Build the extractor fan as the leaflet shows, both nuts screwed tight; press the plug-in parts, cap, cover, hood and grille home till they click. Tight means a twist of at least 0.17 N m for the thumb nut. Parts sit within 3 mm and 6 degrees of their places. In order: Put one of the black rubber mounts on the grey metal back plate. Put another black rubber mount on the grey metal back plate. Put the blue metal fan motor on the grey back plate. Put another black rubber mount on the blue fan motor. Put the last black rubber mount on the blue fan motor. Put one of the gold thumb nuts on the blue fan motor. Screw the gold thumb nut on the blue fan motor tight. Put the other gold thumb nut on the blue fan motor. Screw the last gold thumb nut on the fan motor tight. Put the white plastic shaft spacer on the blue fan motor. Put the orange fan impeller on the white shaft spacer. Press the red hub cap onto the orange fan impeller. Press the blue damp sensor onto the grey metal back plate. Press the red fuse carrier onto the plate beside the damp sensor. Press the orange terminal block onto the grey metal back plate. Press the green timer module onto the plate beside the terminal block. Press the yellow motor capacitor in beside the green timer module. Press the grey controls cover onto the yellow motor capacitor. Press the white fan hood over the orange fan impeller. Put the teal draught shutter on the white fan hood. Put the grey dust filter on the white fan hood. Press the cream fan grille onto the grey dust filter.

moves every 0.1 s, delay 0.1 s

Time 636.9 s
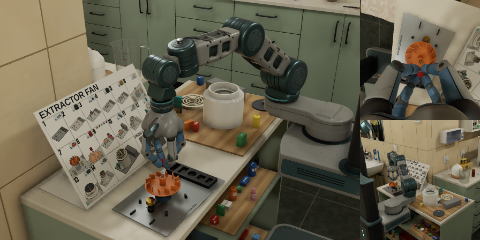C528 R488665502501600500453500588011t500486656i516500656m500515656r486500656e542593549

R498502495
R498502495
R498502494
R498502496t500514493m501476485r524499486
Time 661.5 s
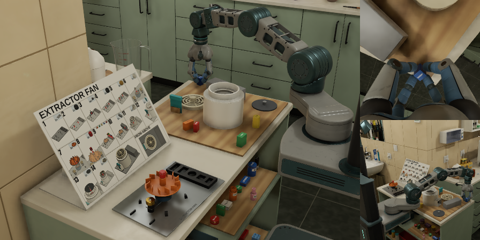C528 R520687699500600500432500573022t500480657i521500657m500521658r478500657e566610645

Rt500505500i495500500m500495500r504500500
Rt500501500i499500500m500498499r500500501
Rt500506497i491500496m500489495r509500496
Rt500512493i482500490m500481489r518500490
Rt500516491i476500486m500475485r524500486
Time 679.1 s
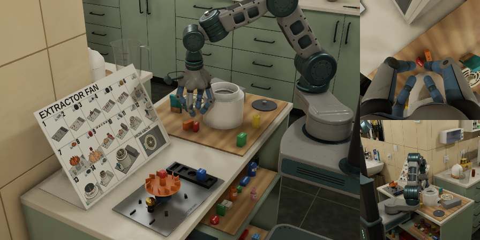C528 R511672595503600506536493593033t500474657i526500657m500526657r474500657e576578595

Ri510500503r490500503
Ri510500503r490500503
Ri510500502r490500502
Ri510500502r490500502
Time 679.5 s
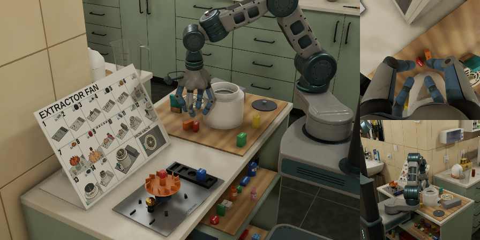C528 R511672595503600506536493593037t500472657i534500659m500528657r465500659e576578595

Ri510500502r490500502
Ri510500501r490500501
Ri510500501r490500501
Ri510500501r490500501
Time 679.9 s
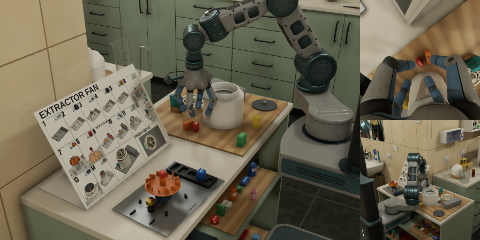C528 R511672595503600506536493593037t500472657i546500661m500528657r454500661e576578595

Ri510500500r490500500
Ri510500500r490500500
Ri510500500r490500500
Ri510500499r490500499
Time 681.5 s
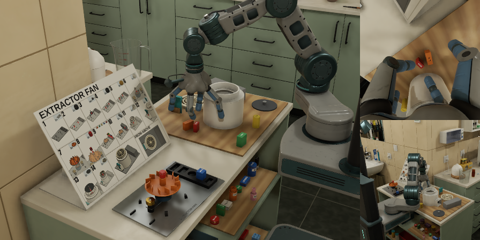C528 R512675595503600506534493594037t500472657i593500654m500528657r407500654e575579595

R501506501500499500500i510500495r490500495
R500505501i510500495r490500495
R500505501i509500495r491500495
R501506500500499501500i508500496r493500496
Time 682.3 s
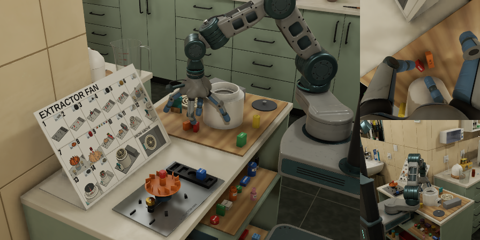C528 R512680596502600507533493594037t500472657i612500645m500528657r388500645e574580596

R501506501i503500498r496500498
R500505500i503500498
R500505500r496500497
Rr496500497
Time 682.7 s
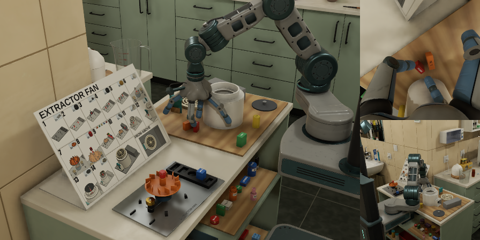C528 R512682596502600507533493594037t500472657i614500644m500528657r384500643e573581596

Ri503500498
hold
Ri503500498r497500498
Ri503500498
R500502500r497500498
R500503500i503500498r497500498
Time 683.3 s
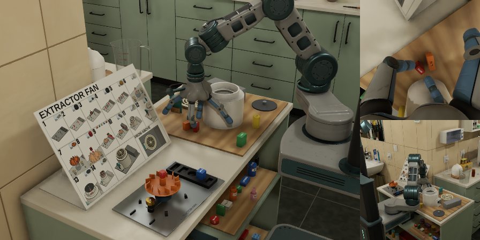C528 R512683596502600507533493594037t500472657i617500642m500528657r379500640e573581596

R500504500i503500498r497500498
R500504500i503500498r497500497
R500504500i503500498r498500498
R500504500i503500498
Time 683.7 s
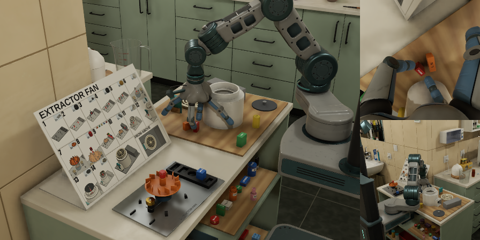C528 R512685596502600507533493594037t500472657i620500640m500528657r376500638e572581596

R500504500i503500498
R500504500i503500497
R500504500i502500498
R500503500
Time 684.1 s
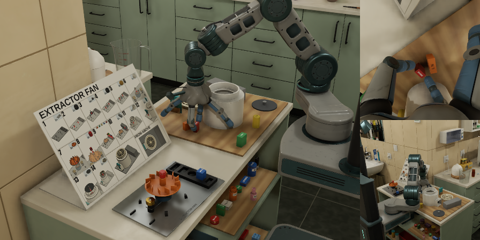C528 R512687596502600507533493594037t500472657i623500638m500528657r377500638e571582595

R500502500
hold
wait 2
Rt500507501m500496501
hold
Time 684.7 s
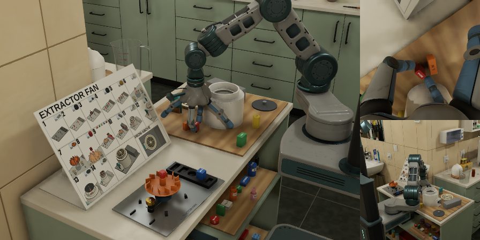C528 R512687596502600507533493594037t500472657i623500638m500528657r377500638e571582595

Rt500507500
Rm500496501
Rm500495500
Rm500495500
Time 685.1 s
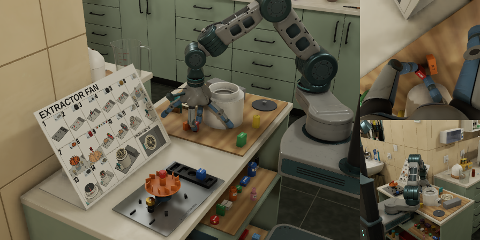C528 R512687596502600507533493594025t500480658i623500638m500524658r377500638e571582595

Rm500494499
Rm500493498
hold
Rt500502499
Rt500504498
Rt500505497
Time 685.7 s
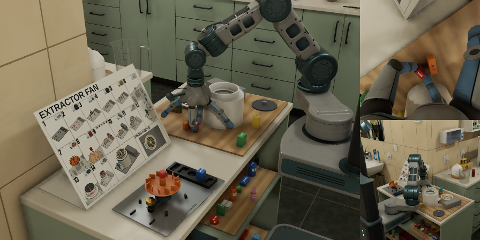C528 R512687596502600507533493594023t500479658i623500638m500520659r377500638e571582595

hold
hold
hold
hold
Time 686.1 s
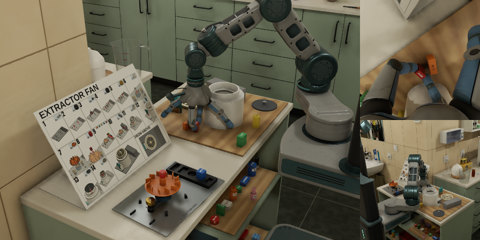C528 R512687596502600507533493594022t500480657i623500638m500521659r377500638e571582595

hold
hold
R500498500
R499496500
R499495500
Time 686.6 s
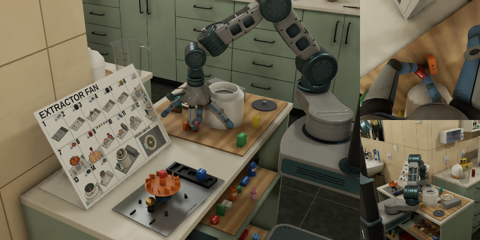C528 R512687596502600507533493594022t500480657i623500638m500521659r377500638e571582595

R499495500
R500495499
R500494499
R500490499
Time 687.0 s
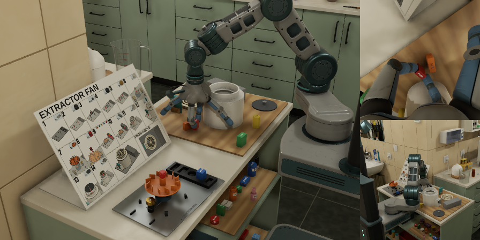C528 R512685596502600507533493594022t500480657i623500638m500521659r377500638e572582595

R499487498500500499500
R499485498
R499485498
R499485498
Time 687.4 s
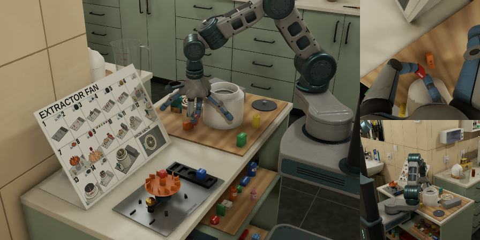C528 R512679595503600507532493594022t500480657i623500638m500521659r377500638e573580595

R499485496
R503487490499502500500
R507490483499503501500
R509491481498504501500
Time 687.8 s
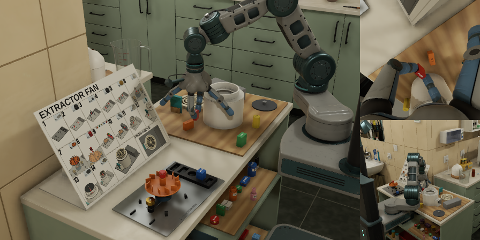C528 R512673592502600506534494594022t500480657i623500638m500521659r377500638e575578595

R510491479498504501500
R512495472498504500500
R514499463498504500500
R515501458498505500500
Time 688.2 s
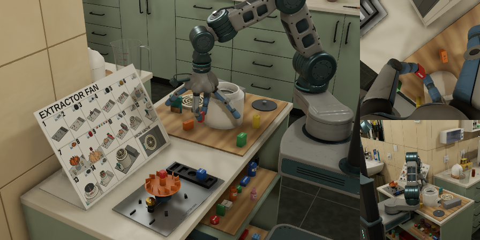C528 R517670581501600503540497592022t500480657i623500638m500521659r377500638e580575593

R515501458498505500500e508500489
R514501459498504501500
R514501459498504501500
R508503458499504500500
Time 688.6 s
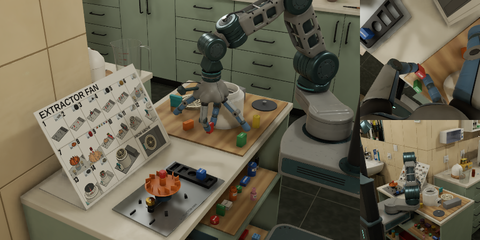C528 R523671563500600501546499589022t500480657i623500638m500521659r377500638e583575588

R502504458499504499500
R499505457499504500500
R499505457500504500500
R499505458500504500500
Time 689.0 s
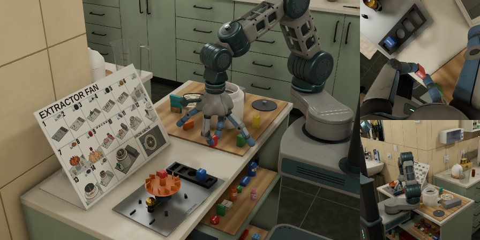C528 R525673544500600500552500585022t500480657i623500638m500521659r377500638e580576581

R498505459500503500500
R499505459499503500500
R499505460499504500500
R499506474
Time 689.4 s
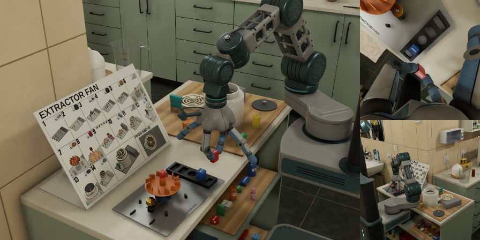C528 R524675526501600500557499582022t500480657i623500638m500521659r377500638e573579572

R499507489
R499506497
R499506498
R499504498
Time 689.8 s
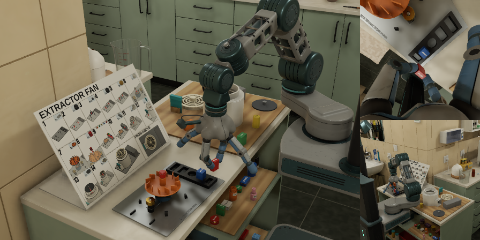C528 R524678521501600500558499582022t500480657i623500638m500521659r377500638e570582567

hold
hold
R498502499501499500500
R496505497503498499500
R495506496503498498500
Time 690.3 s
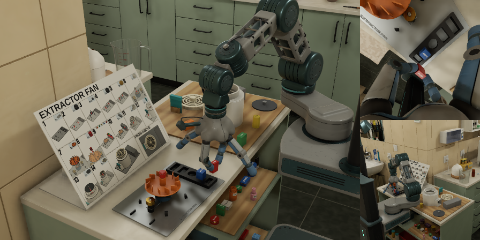C528 R523679521501600500557499582022t500480657i623500638m500521659r377500638e569582566

R495506496503499498500
R495506497503499498500
R495505496503498498500
R495506496504498498500
